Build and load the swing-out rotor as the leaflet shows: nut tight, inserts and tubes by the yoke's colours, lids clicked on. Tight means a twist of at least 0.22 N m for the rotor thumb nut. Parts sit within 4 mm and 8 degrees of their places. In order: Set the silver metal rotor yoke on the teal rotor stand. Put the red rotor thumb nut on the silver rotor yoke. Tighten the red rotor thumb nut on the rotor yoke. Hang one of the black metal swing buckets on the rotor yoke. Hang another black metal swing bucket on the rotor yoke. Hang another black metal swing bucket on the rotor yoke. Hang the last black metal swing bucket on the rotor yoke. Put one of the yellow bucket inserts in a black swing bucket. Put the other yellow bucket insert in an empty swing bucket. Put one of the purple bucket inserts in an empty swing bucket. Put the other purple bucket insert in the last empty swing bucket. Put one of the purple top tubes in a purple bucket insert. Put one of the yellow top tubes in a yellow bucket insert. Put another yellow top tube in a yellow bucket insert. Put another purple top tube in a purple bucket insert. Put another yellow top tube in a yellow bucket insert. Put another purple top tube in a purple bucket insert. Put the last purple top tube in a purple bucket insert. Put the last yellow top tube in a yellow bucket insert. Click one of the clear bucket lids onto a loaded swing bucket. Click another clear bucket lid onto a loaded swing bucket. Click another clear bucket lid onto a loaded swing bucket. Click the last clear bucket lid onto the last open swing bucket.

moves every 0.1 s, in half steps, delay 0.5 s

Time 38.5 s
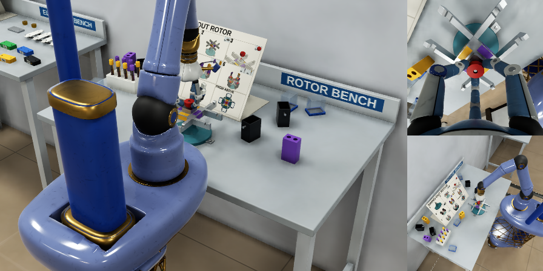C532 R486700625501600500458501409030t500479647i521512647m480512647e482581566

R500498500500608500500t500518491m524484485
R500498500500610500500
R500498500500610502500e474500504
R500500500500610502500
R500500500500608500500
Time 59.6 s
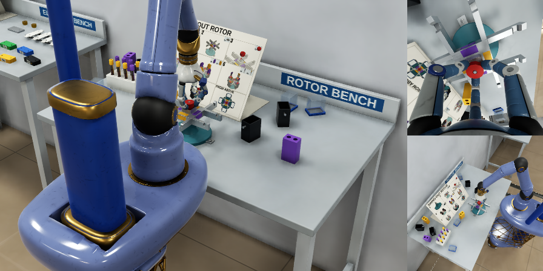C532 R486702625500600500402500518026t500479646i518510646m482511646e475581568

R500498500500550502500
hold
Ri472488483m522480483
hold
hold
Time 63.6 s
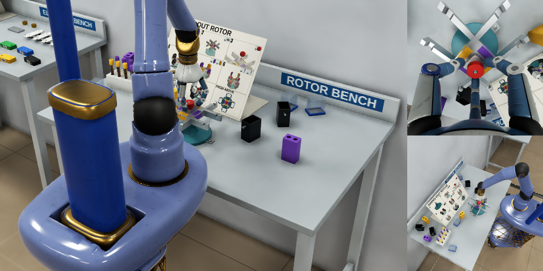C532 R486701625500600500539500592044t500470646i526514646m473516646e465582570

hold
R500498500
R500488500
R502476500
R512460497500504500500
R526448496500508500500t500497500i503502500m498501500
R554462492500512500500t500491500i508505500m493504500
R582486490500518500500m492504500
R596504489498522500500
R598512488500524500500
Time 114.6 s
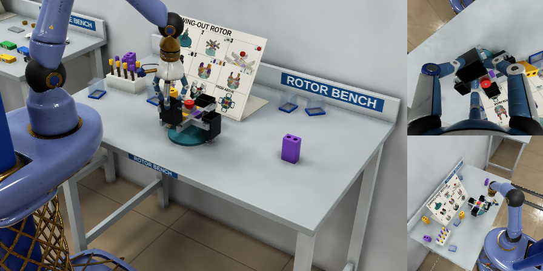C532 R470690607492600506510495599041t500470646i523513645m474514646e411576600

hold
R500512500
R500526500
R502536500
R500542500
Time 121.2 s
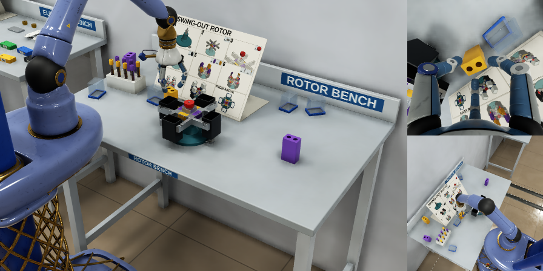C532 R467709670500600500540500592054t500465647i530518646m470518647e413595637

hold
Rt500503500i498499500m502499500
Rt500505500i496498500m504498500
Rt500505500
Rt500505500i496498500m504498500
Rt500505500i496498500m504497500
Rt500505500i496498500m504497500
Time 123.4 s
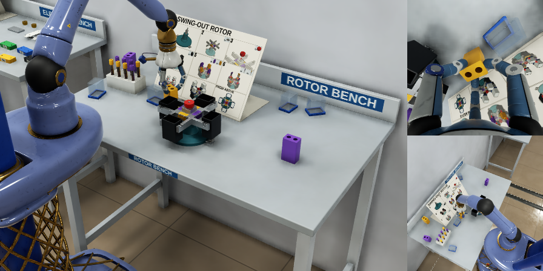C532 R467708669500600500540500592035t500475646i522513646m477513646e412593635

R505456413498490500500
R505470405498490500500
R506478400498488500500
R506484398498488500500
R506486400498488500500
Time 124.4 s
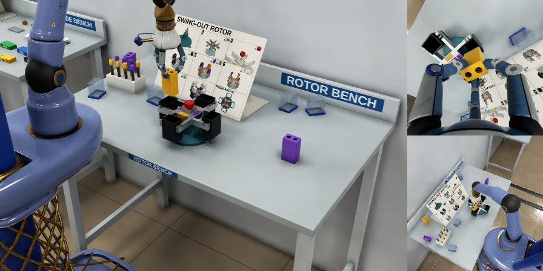C532 R468679636501600501527499596035t500476646i522513646m477513646e403576607

R501528469498492500500
R501522487m512491494
R500512498
hold
hold
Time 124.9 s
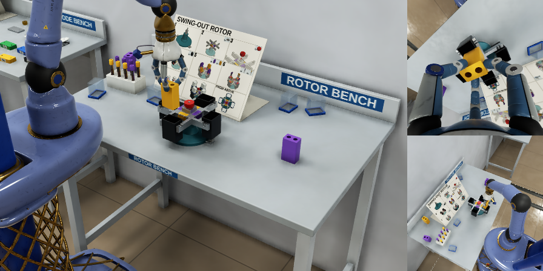C532 R470679609500600501514499599035t500476646i522513646m477513646e402574597

hold
hold
R502504500500498500500
R504512501498496500500
R504514501
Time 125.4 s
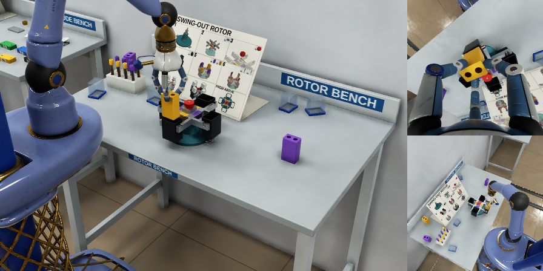C532 R470684607500600500512500599035t500476646i522513646m477513646e404574598

R502512500
R500510498
R500510500
hold
hold
hold
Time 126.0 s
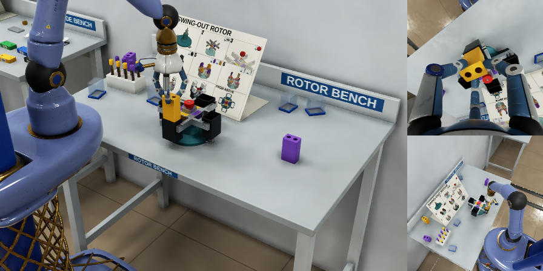C532 R470686607500600499510501599035t500476646i522513646m477513646e405575599

hold
R500508500
R500520500
R500532500e517510523
R500542500
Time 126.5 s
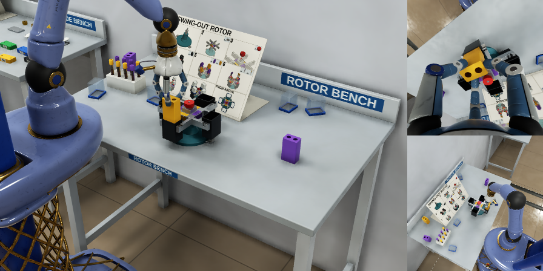C532 R470688607500600499510501599035t500476646i522513646m477513646e406575600

R500542500
R500536500
R500530500
R500524500t500508497i492495497m509493496
R500516500t500503499i497498499m503497499
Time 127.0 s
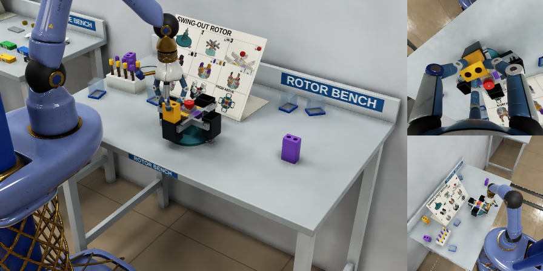C532 R470693607500600499510501599034t500476646i522513646m477513646e409576603

R500508498t500499500i501500500m499500500
R500504500t500499500i501501500m499501500
Rt500498500i502501500m498501500
Rt500497500i502501500m498501500
Rt500493500i505503500m495503500
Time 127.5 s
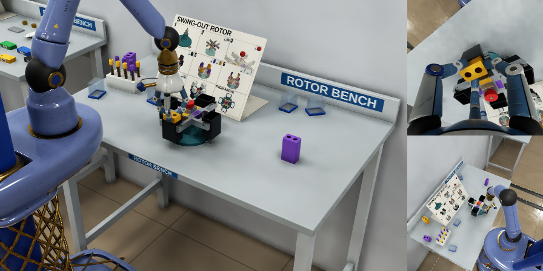C532 R470702607500600499510501599035t500475646i522513646m477513646e415580608

Rt500492500i505503500m494503500
Rm496502500
Ri503501500
Ri502501501m500500501
R500492500
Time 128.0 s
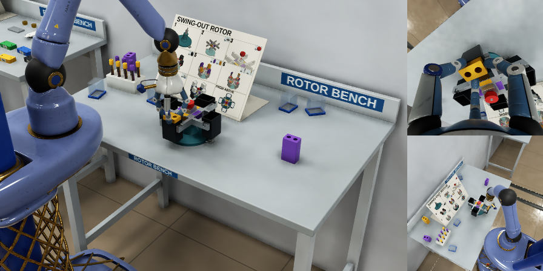C532 R470703607500600499510501599043t500471646i525515646m474515646e416580608

R500480500
R495466507500504500500
R489452523500510500500
R478460546500518500500
R466480569500526500500
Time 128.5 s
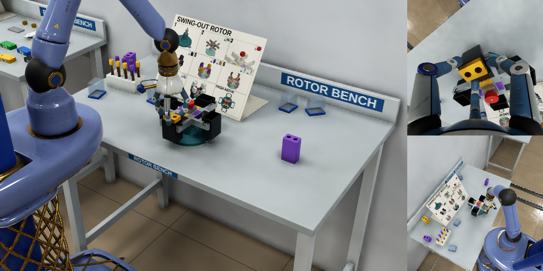C532 R470703607500600499510501599053t500465646i530517646m470517646e416580608

R461498581500530502500
R463506580500530502500
R468506569500526502500
R474506555502520500500
R480504539502514500500
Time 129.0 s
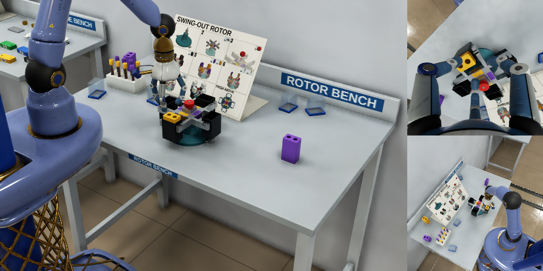C532 R466693616500600499523501597054t500465646i530518647m470517647e406576606

R487502523502510502500
R494502512
R499500504
R500500500500500500500
R500500500
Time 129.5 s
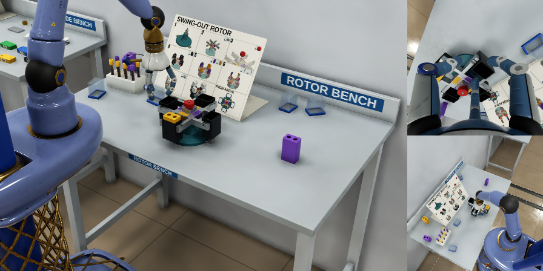C532 R458695633500600499543501590054t500465646i530518647m470517647e403577611

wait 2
B503499500
B511496500
B520493500
B528491500
B534489500
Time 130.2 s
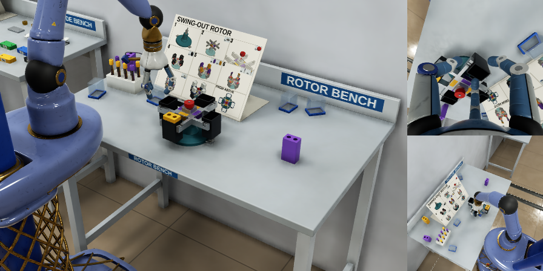C532 R457695635500600499546501589054t500465646i530518647m470517647e402577612

B537487500
B538487500
B534488500
B528490500
B521493500
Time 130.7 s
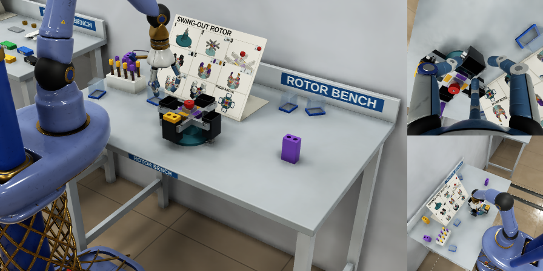C532 R466695641500600500546501589054t500465646i530518647m470517647e412577619

B512497500
hold
hold
hold
hold
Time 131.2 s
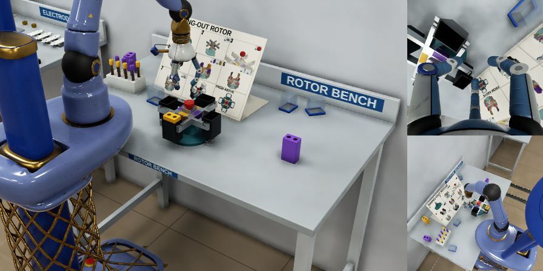C532 R481695652500600499546501589054t500465646i530518647m470517647e427577630

hold
hold
hold
R500498500
R497488503
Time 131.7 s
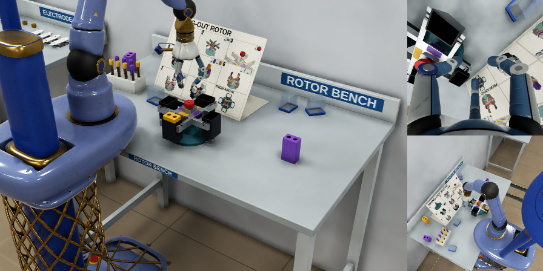C532 R483695654500600499546501589054t500465646i530518647m470517647e428577631

R492478510500502500500
R476474530
R458474550500502500500
R445478566500504500500
R439484573500504500500
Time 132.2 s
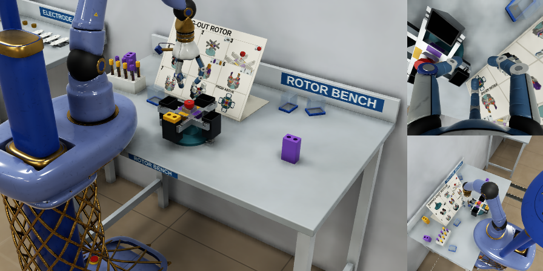C532 R482694654500600499546501589054t500465646i530518647m470517647e427577630

R438490580500504502500
R441494583500504502500
R446496586502504502500
R450500587502504502500
R452504589502504502500
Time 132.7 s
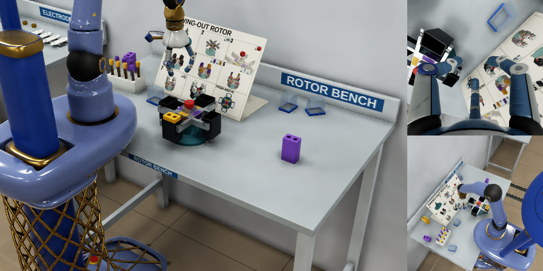C532 R471688668500600499549501587054t500465646i530518647m470517647e421575628

R455506590502504500500
R457508592502504500500e480528558
R460510593502504502500
R463512592502504502500
R466512594502504500500
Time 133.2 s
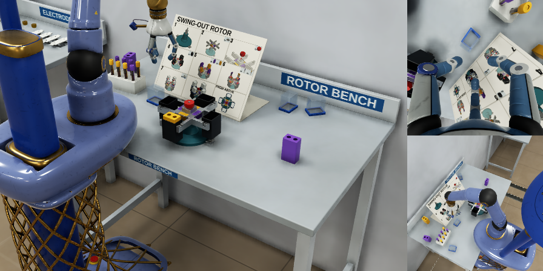C532 R456688692500600499552501585054t500465646i530518647m470517647e416579638

R470514595502504500500
R473514598502506502500
R485514598502506502500
R498514599502504500500
R525514591502504500500
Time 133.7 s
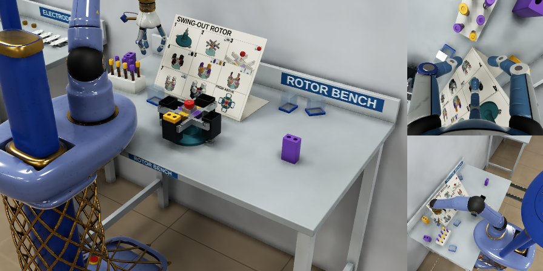C532 R445690717500600499556501583054t500465646i530518647m470517647e412588655

R554514576504506499500
R579510552
R591506529502504502500
R586510516
R568516511502502500500
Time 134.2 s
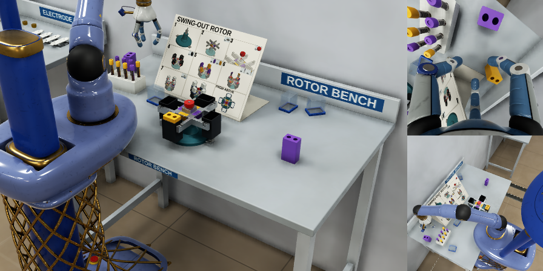C532 R443694744500600498560501580054t500465646i530518647m470517647e414606673

R541518507
R519516502
R506510499
R502502500
hold
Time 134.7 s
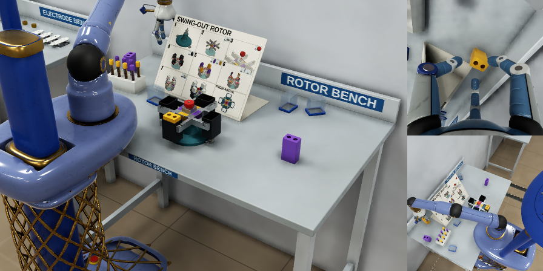C532 R463697753499600499562501578054t500465646i530518647m470517647e429623680

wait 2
R502508500
R502520500
R502532502500498500500
R502542502
R502540502
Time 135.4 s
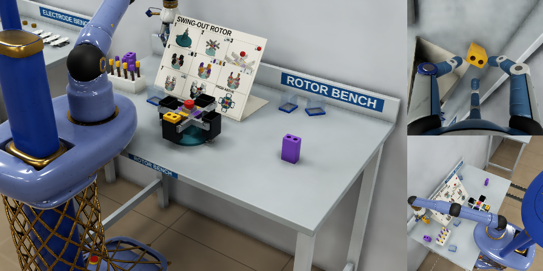C532 R465700753500600500563500578054t500465646i530518647m470517647e430625680

R500532500
R500522500
R500514500
R500506500
hold
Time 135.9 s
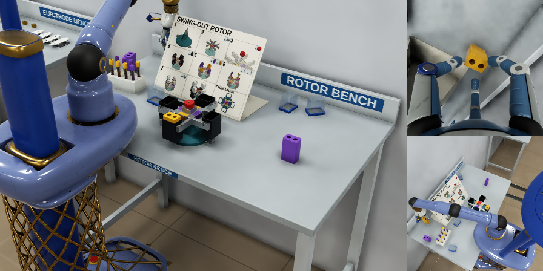C532 R466706753500600500562500579054t500465646i530518647m470517647e431628681

hold
Rt500502501i497498500m503498500
R500500500t500504501i495497500m505497500
Rt500505500
Rt500506500i495497500m505497500
